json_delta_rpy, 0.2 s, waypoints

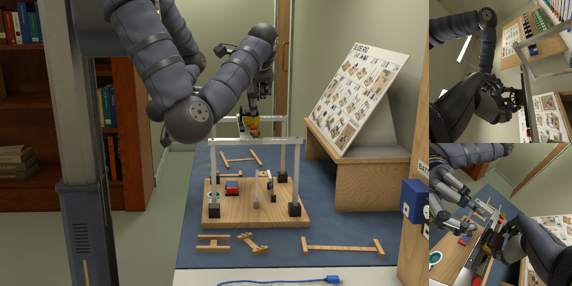R 370 -3 1100, 1 0 -100, 3 100 0, 21, tips 17 22 124, 16 70 125, 6 45 63, -10 43 56, -22 41 51. L 288 11 1107, 100 -3 0, 2 91 -42, 62, tips 15 -9 125, 24 -85 125, 6 -86 125, -10 -40 66, -21 -39 59. Base. Camera 251 -1112 1362, 1 95 -30, 100 -2 -2

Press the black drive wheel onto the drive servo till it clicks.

{"right": {"position": {"x": -0.7, "y": 0.2, "z": 0.4}, "grip": 0.06, "thumb": {"thumb_x": 2.2, "thumb_y": 28.0, "thumb_z": -8.7}, "index": {"index_x": 3.5, "index_y": -26.1, "index_z": -9.0}, "middle": {"middle_x": 0.0, "middle_y": 0.1, "middle_z": 0.0}, "ring": {"ring_x": -0.1, "ring_y": 0.2, "ring_z": -0.1}, "little": {"little_x": 0.7, "little_y": 0.2, "little_z": 0.9}}, "left": {"position": {"x": 0.4, "y": 20.0, "z": 20.0}, "rotation": {"roll": 0.1, "pitch": 0.0, "yaw": 0.1}, "grip": 0.74, "thumb": {"thumb_x": -0.1, "thumb_y": 4.9, "thumb_z": 0.0}, "index": {"index_x": 0.0, "index_y": -4.1, "index_z": 0.0}, "middle": {"middle_x": 0.0, "middle_y": -4.2, "middle_z": 0.0}, "ring": {"ring_x": -0.1, "ring_y": 0.0, "ring_z": 0.0}, "little": {"little_x": -0.7, "little_y": -0.4, "little_z": -1.2}}, "base": {"forward": -0.3, "left": -0.1, "turn_left": 0.0}}
